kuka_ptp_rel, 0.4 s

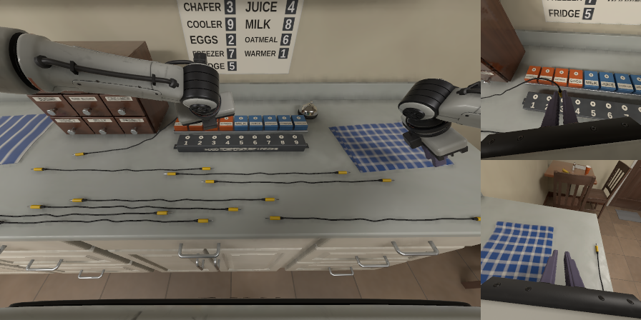R joints 102 64 -113 100 56 -103 -57, 456 -547 87, 1 -71 -70, -100 -1 0, 17. L joints 107 22 -110 103 61 -75 103, 588 96 112, 64 11 -76, 25 -97 7, 8. Torso joints 399. Base. Head 0 50. Camera 147 0 450, 64 0 -77, 0 -100 0

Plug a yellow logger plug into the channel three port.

R: PTP_REL {A1 -0.08, A2 -0.02, A3 -0.03, A4 -0.02, A5 -0.02, A6 0.07, A7 0.06}
L: PTP_REL {A1 -2.58, A2 -2.99, A3 -4.61, A4 1.09, A5 -8.27, A6 0.39, A7 3.61}
L: GRIP(0.1)
